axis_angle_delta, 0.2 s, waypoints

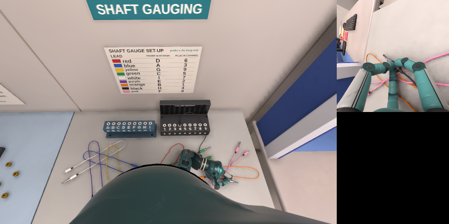R 202 -336 878, -41 -64 -65, 36 54 -76, 4, tips 0 -4 147, 12 7 152, -12 7 152. Base. Camera 100 -14 1728, 55 -11 -83, -20 -98 0

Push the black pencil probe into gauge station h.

position: -0.3 0.0 1.2; rotation: 0.52 0.79 -0.33 0.5; gripper: 0.0; thumb: 0.0 0.3 -0.2; index: -1.7 -1.0 -1.0; middle: 1.7 -1.0 -1.0
base: 0.0 0.0 0.0
